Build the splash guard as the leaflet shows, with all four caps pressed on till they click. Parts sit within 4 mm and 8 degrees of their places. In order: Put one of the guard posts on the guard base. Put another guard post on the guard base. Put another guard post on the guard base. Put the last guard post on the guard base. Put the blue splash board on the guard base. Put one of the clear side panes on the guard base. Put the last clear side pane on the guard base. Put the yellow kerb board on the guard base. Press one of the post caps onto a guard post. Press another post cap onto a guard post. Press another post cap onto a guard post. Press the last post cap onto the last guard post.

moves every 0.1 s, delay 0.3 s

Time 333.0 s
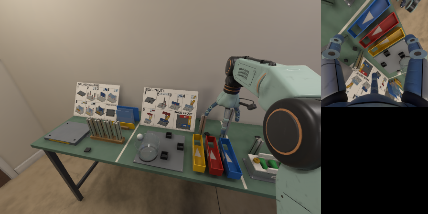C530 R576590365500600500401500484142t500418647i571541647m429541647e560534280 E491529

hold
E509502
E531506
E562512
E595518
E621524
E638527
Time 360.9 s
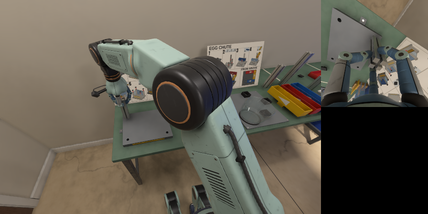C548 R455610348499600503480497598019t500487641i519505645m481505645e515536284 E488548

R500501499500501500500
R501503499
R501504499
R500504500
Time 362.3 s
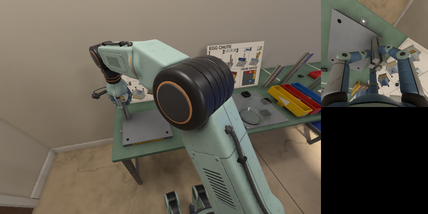C548 R455612348499600503481497598030t500481642i523508645m477508645e515536284 E488548

Rm500502500
Rm501501500
Rt500499500
hold
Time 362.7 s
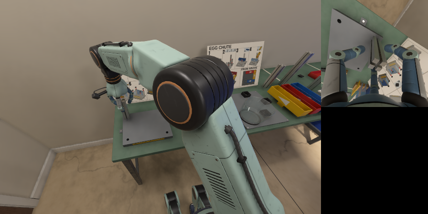C548 R455612348499600503481497598054t500465646i531518647m469518646e515536284 E488548

hold
R500495500
R500489500499500500500
R500482501
R500478503498500499500
R501476503
R503479503
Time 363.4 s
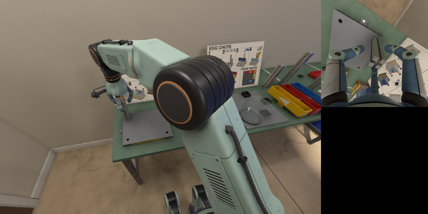C548 R455609348499600502481498598055t500465646i531518647m469518646e515536284 E488548

R505483503
R505488502
R503493501
hold
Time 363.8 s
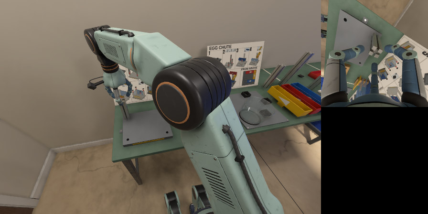C548 R456599349500600501481499598055t500465646i531518647m469518646e515537285 E488548

hold
hold
R508500500
R517500500
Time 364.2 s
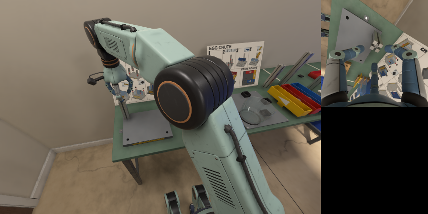C548 R457597349500600501481499598055t500465646i531518647m469518646e516537285 E488548

R527499499
R533498499
R536498500
R537499501
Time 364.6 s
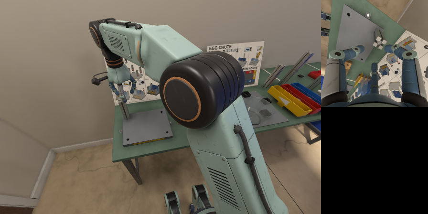C548 R464597349500600501481499598055t500465646i531518647m469518646e520532282 E488548

R537500501
R536499501
R536498501
R537498501
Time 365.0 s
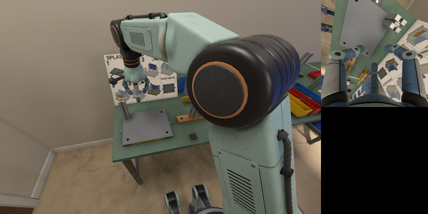C548 R480596349499600501481499598055t500465646i531518647m469518646e530526278 E488548

R537499501
R536499502
R537498502
R538498501499499499500
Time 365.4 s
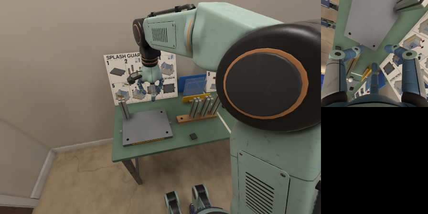C548 R497596350499600501481499598055t500465646i531518647m469518646e538521274 E488548

R538499501
R538500501
R537499501
R537498500
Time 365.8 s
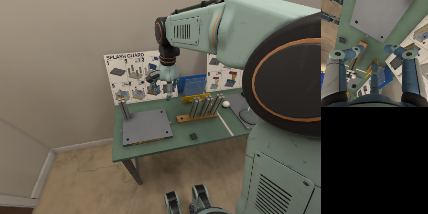C548 R513595350500600500480500598055t500465646i531518647m469518646e543519270 E488548

R537498500
R537498500
R537498501
R536500500
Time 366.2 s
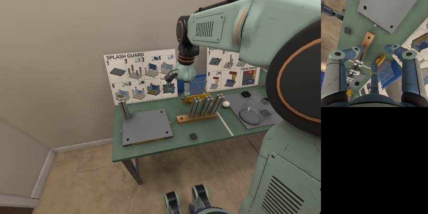C548 R530595351500600500480500598055t500465646i531518647m469518646e547517267 E488548

R530507500
R522515501
R511526501
R503533500
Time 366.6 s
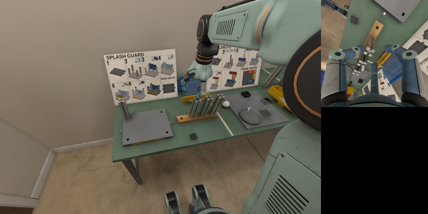C548 R545595351500600500480500598055t500465646i531518647m469518646e550516266 E488548

R500528500
R500520500
R500510500
R500503500
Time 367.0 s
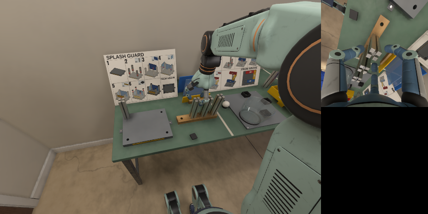C548 R548607351500600500480500598055t500465646i531518647m469518646e550517269 E488548

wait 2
Rt500504500i495497500m504498500
hold
Rt500504500m504498500
Rt500504500i495497499m504498500
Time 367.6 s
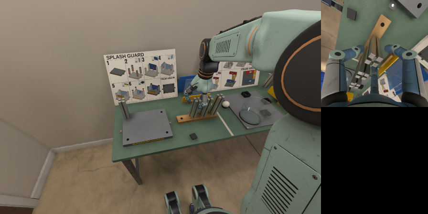C548 R548610351500600500480500598054t500465646i531518647m469518646e550518269 E488548

Rt500504500i495497500m504498500
Rt500504500m503498500
Rt500504500i496498500m503498500
Rt500504500i495497500m503498500
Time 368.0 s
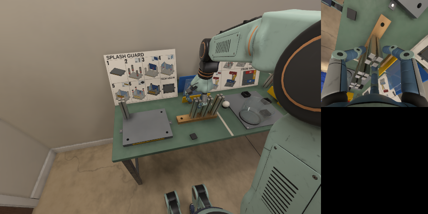C548 R548610351500600500480500598042t500470646i525514646m474515646e550518269 E488548

Rt500504500m504498500
Rt500504500i500500499m499500500
Rt500503499i494497497m505497498
Rt500509496i486492493m513492494
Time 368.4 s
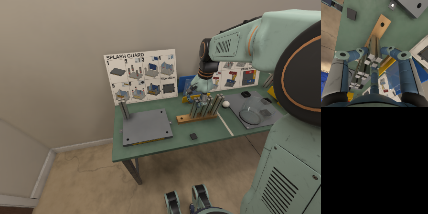C548 R548610351500600500480500598034t500475646i521512647m477513647e550518269 E488548

Rt500514493i478488489m521488489
Rt500515493i478488488m522489488
Rm522490489
hold
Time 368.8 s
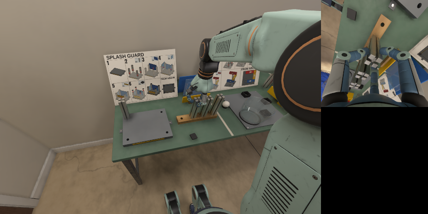C548 R548610351500600500480500598029t500478646i519510646m478511646e550518269 E488548

Ri479490489
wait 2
R500493500
R500485500
R499477499
R497474498m522491490
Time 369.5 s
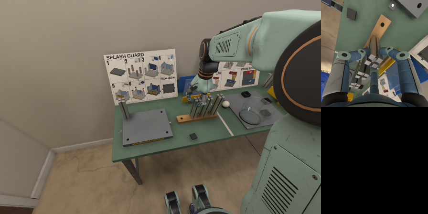C548 R548610351500600500480500598028t500479645i519510646m479511646e550518269 E488548

R491479496
R483488493
R476496490
R472500488t500513494i478490489m523491489
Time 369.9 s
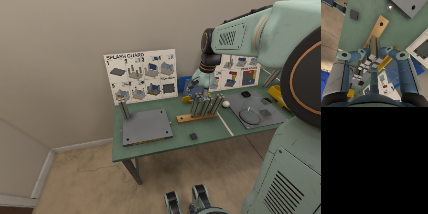C548 R547600350500600500480500598028t500479645i519510646m479511646e550516266 E488548

R471501488
R470501488
R470501487
R471501487
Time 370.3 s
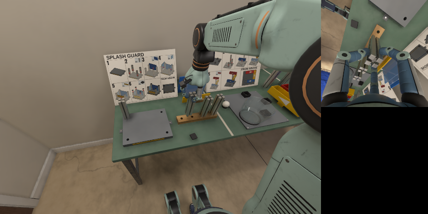C548 R536598346501600500480500598028t500479645i519510646m479511646e549515262 E488548

R471501487i477491488m522491489
R471501488
R471501488
R471501487
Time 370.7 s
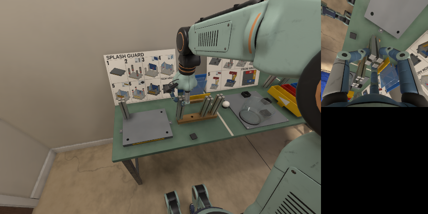C548 R523599340501600500480500598028t500479645i519510646m479512646e547514260 E488548

R470502486
R470502486
R471501488m523492489
R471501489
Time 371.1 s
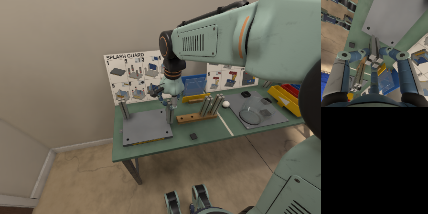C548 R510600335501600500480500598028t500479645i519511646m479512646e546514259 E488548

R472501488
R471501487
R471501487
R471502487
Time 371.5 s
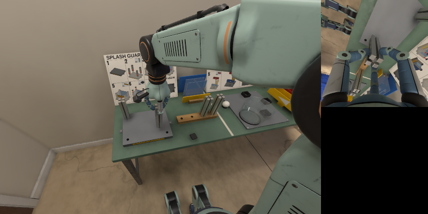C548 R497601329501600500480500598028t500479645i519511646m479512646e543515260 E488548

R471502487i476492488
R470502487
R470502488
R472501489
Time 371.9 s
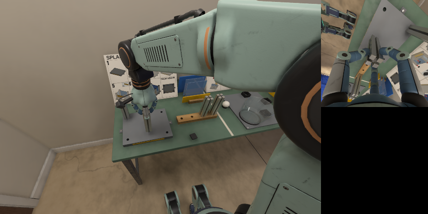C548 R484601324501600500480500598028t500479645i519511646m479512646e539516262 E488548

R479501491
R486500494
R492501496t500511495m524492488
R496500498
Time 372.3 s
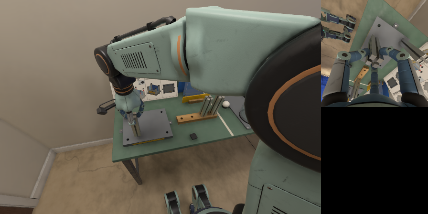C548 R471602318501600500480500598028t500480645i519511646m479512646e534518264 E488548

hold
hold
hold
R497500499
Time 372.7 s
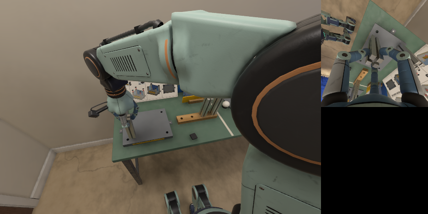C548 R468602317500600500480500598028t500479645i519511646m479512646e533518264 E488548

R494501497501500501500
R491502496
R490502496502499500500
R488502496
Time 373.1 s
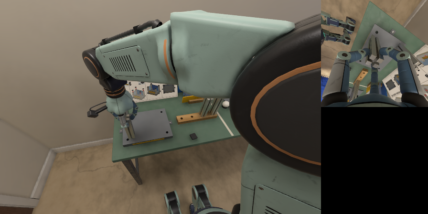C548 R467603316500600500480500598028t500479645i519511646m479512646e533518264 E488548

R488502496501499501500
R493503498501499501500
R498503499
R499502500
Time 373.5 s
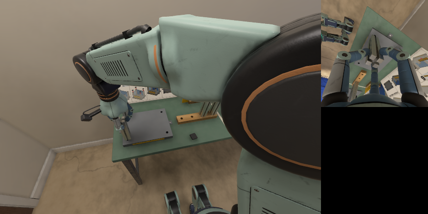C548 R462604315499600502479497598028t500479645i519511646m479512646e531519264 E488548

R499501500
R500501500
hold
Rt500510496i476492488
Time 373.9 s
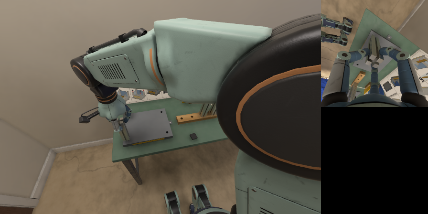C548 R461605315499600503478497598028t500479645i519511646m479512646e530519264 E488548

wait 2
R501501501
R502501502500501500500
R502503501
R501504500
R500505500
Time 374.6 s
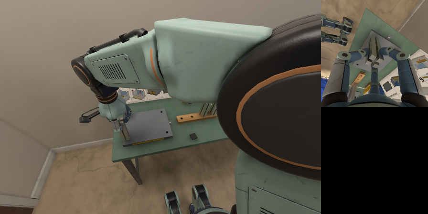C548 R462605315499600503479497598028t500479645i519511646m479512646e530519264 E488548

R500507500
R500509500
R500509500499500499500
R500509500t500512494i479487488m520488489
hold
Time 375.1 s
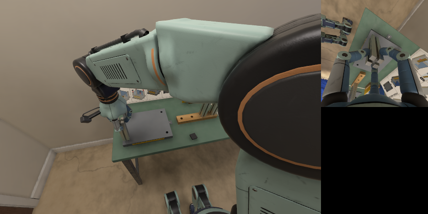C548 R462605315498600503479496598028t500480645i519511646m479513646e530519264 E488548

hold
Rt500509496i478490488m521491490
hold
R499502500
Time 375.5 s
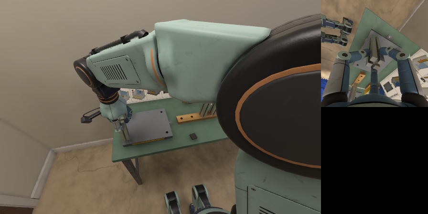C548 R462606315499600503479497598025t500482643i519509645m479510645e530519265 E488548

R499499500
R500496500t500509497i477491488m521492490
R500494500
R500495500501500499500
R500498500502500498500
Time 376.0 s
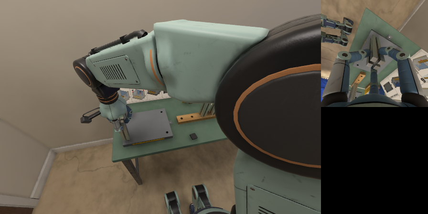C548 R462606315499600502479498598025t500482643i519509645m479510645e530519264 E488548

Ri477492488m522493490
hold
hold
R500500500499499500500
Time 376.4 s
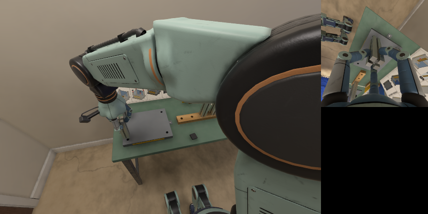C548 R462604315501600504479496598025t500482644i519509646m479510645e530519264 E488548

R500501499497499500500
R500502499
R500501500499500500500i477492488m523494490
R500500500499500500500
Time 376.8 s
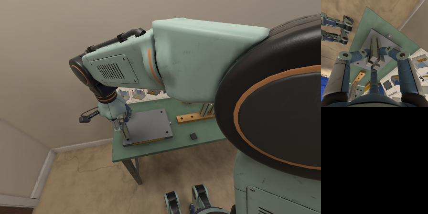C548 R462605315501600502478498598025t500482644i519509646m479510645e530519265 E488548

hold
hold
hold
Rt500508496i476492487m523493489
